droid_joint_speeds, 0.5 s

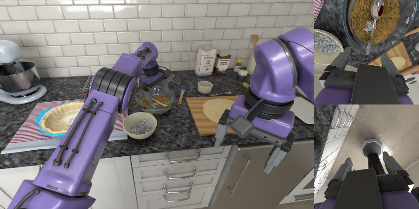R joints 143 5 66 82 113 103 -149, 421 49 258, 0 0 -100, 0 -100 0, 94. L joints 121 16 -26 40 55 -91 75, 653 460 131, 18 -16 -97, 96 -17 20, 94. Torso joints 736. Camera 119 54 558, 64 50 -58, 61 -79 0

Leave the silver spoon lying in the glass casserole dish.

[0.00, 0.00, 0.00, 0.00, 0.00, 0.00, 0.00, 0.00, 0.01, 0.00, 0.00, 0.01, 0.00, 0.00, 0.00, 0.00, 0.000]
